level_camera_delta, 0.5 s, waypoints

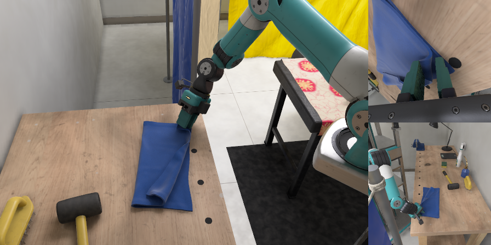R 15 695 751, -41 82 -40, 58 57 58, 21. Camera 944, 1 68 73, 100 -2 0

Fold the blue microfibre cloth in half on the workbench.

R508471507501502497504
